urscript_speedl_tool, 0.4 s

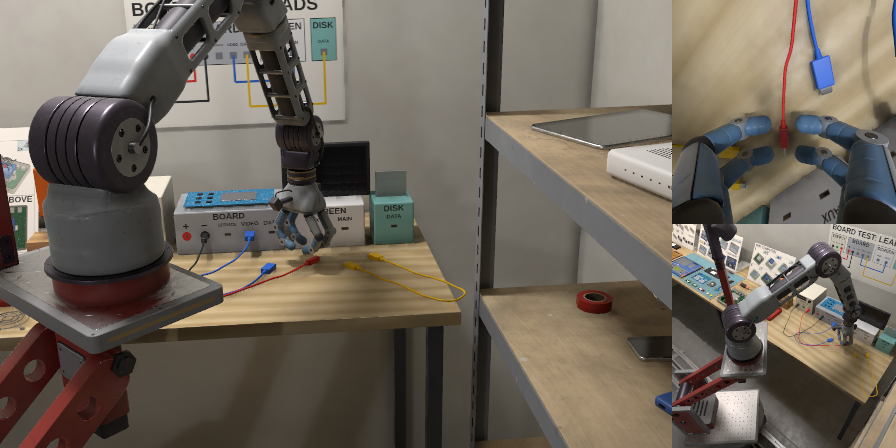R -83 599 1562, 0 100 0, -78 0 63, 23, tips 18 -20 131, 18 19 131, -18 19 130, -18 -19 130. Base. Camera 1437, -1 33 94, 100 3 0

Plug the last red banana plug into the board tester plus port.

speedl(in_tool([0.003, -0.002, 0.078, 0.00, 0.00, -0.02]), a=5)
rq_move(208)
set_thumb([0.000, 0.000, 0.000])
set_index([0.000, 0.000, 0.000])
set_middle([0.000, 0.000, 0.000])
set_ring([0.000, 0.000, 0.000])
set_base([0.000, 0.000, 0.000])
